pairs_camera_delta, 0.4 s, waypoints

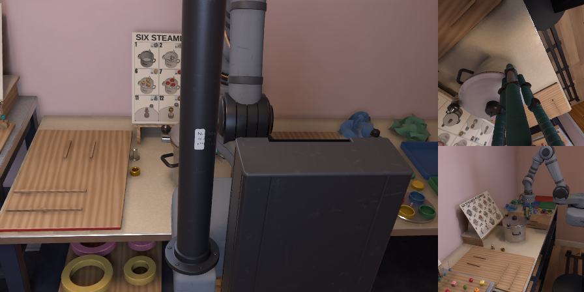R 18 2 1265, -6 84 54, 23 54 -81, 28. Base. Camera 864, 7 -84 -54

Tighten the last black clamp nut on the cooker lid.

rotation rx=-2.2 ry=+30.7 rz=+20.1 grip=-28 | base forward=+0 left=+0 turn_left=+0.0
